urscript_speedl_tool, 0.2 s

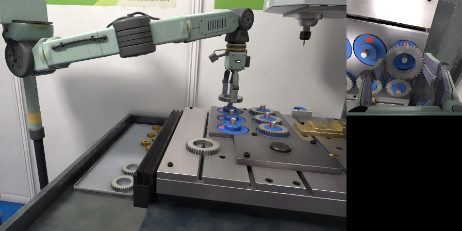R 205 195 888, 0 100 1, 0 -1 100, 81. Base. Camera 1111, 1 29 96, 100 -4 0

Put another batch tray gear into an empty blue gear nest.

speedl(in_tool([-0.005, -0.001, 0.000, 0.00, 0.00, 0.00]), a=5)
rq_move(108)
set_base([0.000, 0.000, 0.00])
